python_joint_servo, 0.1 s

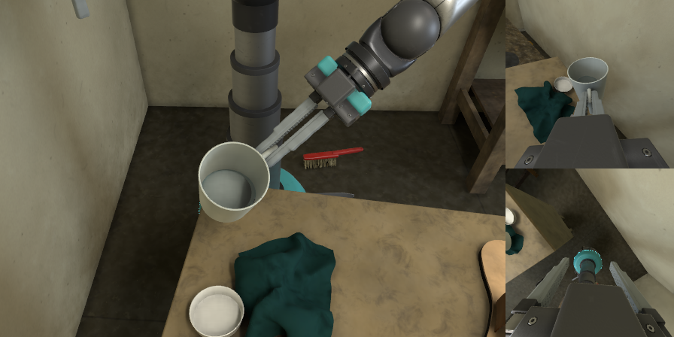R joints 103 16 -85 89 102 -98 74, 401 13 1177, 0 0 -100, 0 -100 0, 80. L joints 66 116 -95 125 124 -11 -14, 337 381 1073, 77 -26 -59, 1 -91 42, 8. Torso joints 354. Camera 635 668 1473, -47 -51 -72, -73 68 0
right.servo_j([1.791, 0.286, -1.491, 1.551, 1.781, -1.714, 1.289])
right.gripper.move(0.080)
left.servo_j([1.157, 2.031, -1.666, 2.182, 2.158, -0.188, -0.250])
left.gripper.move(0.008)
torso.move(0.354)

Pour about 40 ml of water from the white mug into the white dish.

right.servo_j([1.791, 0.286, -1.491, 1.550, 1.781, -1.715, 1.287])
left.servo_j([0.937, 1.979, -1.490, 2.178, 2.114, -0.083, -0.070])
left.gripper.move(0.000)
